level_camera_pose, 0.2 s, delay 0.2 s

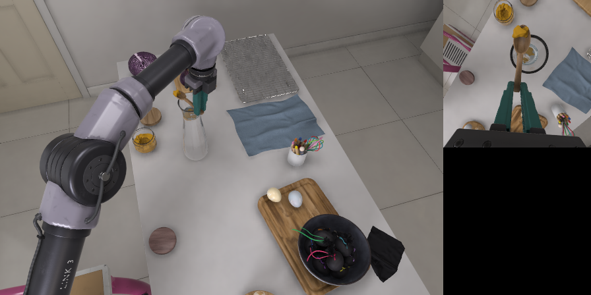R -65 711 623, -8 100 -1, 68 6 73, 12. Camera 1013, 0 82 57, 100 0 0
R484678406492600499568506573012

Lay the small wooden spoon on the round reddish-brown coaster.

R489679405492600499569507572007
